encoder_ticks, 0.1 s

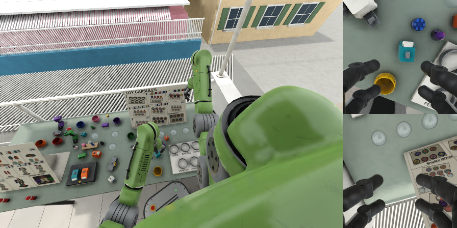R joints 33 -1 76 42 109 160 26, 463 -450 275, 0 1 -100, 65 76 0, 40, tips 19 -28 146, 18 28 146, -18 28 146, -18 -28 146. L joints -48 -3 28 89 119 149 -103, 342 -93 129, 0 0 -100, 0 -100 0, 51, tips 18 33 146, 18 -33 146, -18 -33 146, -18 33 146. Torso joints 835. Base. Camera 93 -46 851, 48 -31 -82, -55 -84 0
2425,2031,2915,2528,3292,3869,2349,40,19,-28,146,18,28,146,-18,28,146,-18,-28,146,1505,2011,2363,3056,3404,3741,875,51,18,33,146,18,-33,146,-18,-33,146,-18,33,146,835,0,0,2048

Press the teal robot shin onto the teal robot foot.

2423,2028,2918,2528,3290,3870,2349,40,19,-28,146,18,28,146,-18,28,146,-18,-28,146,1507,2008,2364,3058,3405,3741,874,51,18,33,146,18,-33,146,-18,-33,146,-18,33,146,835,0,-6,2048
